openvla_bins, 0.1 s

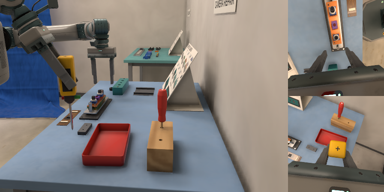R -205 -40 707, 51 79 34, 16 29 -94, 42. L -198 -72 1232, 1 95 30, -99 -2 10, 72. Camera 402, 0 -96 -30

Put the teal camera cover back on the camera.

128 128 128 128 128 128 64 133 122 146 128 128 128 144
